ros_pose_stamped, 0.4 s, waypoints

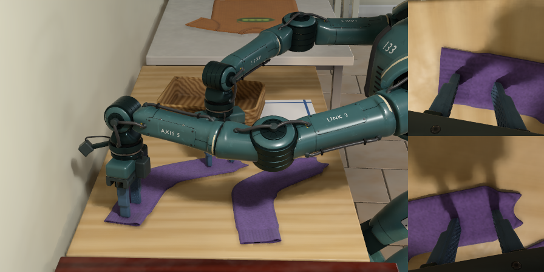R 483 131 20, 0 0 -100, -83 -56 0, 45. L 616 374 19, 0 0 -100, -5 -100 0, 45. Base. Camera 138 1476 758, 25 -86 -44, -96 -27 -2
right_pose: {position: {x: 0.4831, y: 0.1314, z: 0.0204}, orientation: {x: 0.882, y: -0.471, z: 0.000, w: 0.002}}
right_gripper: {position: 0.0450}
left_pose: {position: {x: 0.6163, y: 0.3739, z: 0.0186}, orientation: {x: 1.000, y: -0.024, z: 0.000, w: 0.001}}
left_gripper: {position: 0.0454}
base: {forward: 0.0000, left: 0.0000, turn_left: 0.000}

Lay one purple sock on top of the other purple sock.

right_pose: {position: {x: 0.4833, y: 0.1313, z: 0.0111}, orientation: {x: 0.882, y: -0.471, z: 0.001, w: 0.001}}
left_pose: {position: {x: 0.6164, y: 0.3739, z: 0.0107}, orientation: {x: 1.000, y: -0.024, z: 0.001, w: 0.000}}
base: {forward: 0.0002, left: 0.0000, turn_left: 0.000}
